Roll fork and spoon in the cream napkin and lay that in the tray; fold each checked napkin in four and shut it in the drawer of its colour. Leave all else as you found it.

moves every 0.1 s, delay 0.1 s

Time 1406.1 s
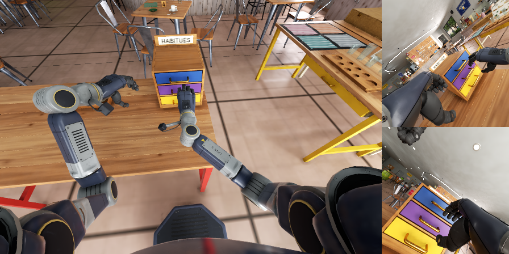C555 R488614374492561579493420560050t514514624i521579625m504580625r488580622l473582609e555626271 L437594352514590543465544418059t515490624i521416625m504416625r488416622l473413609e426622267 E494554

R525488472493500499500t501496500m500503500r500503500l500504500 L494508482506490497500t500503500i500497500m500497500r500497500l500499500
R525489474493500499500t501496500i500504500m500504500r500504500l500503500 L494507483505491497500l500498500
R524489475493500500500l500503500 L495507485505492497500t500502500i500497500m500497500r500497500l501500500
R522490477493500500500t500496500i500504500m500504500r500504500l500503500 L495506487504493498500t500502500l500498500
R520491480494501499500r500503500 L496505489504494498500t500503500i500497500m500498500r500498500l500497499
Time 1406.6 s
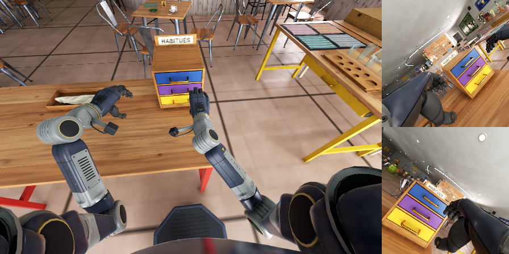C555 R501608360492570570493429570061t515509624i522585625m504585625r488585622l473588609e555629255 L433597345510584553481554418066t515494624i521412625m504412625r488412622l473412609e435628251 E494554

R516493483495501499500t500495500i499505500m500504500r500505500l500503499 L497504491503495498500l500497499
R511494487496500499500 L498503492502496499500r500499500
R507496493r500502500 L499502495
hold
R500500499
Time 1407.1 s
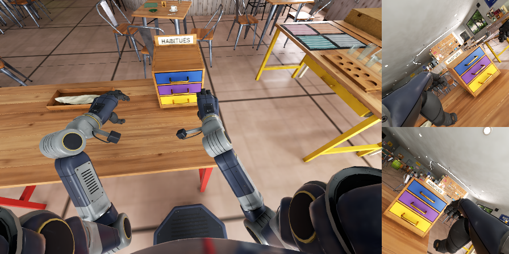C555 R506606355493574566492433574070t515504624i521589625m504589625r488590622l473589609e553630251 L432599342509582557487557419070t515496624i521411625m504411625r488411622l473409608e439629245 E494554

hold
hold
hold
hold
hold
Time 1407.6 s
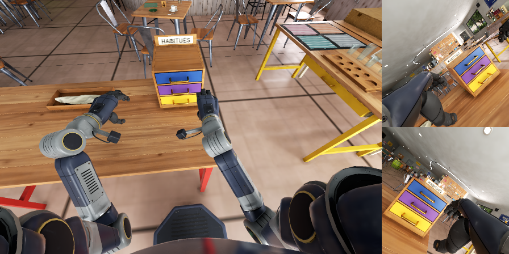C555 R506606355493574566492433574070t515504624i521590625m504589625r488590622l473589609e553630251 L432599342509582556487557419070t515496624i521411625m504411625r488411622l473409608e439629245 E494554

hold
L501500499
hold
hold
hold
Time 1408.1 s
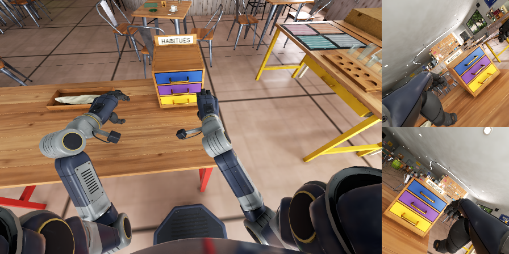C555 R506606355493574566492433574070t515504624i521590625m504589625r488590622l473589609e553630251 L432599342509582556487557419070t515496624i521411625m504411625r488411622l473409608e439629244 E494554

done
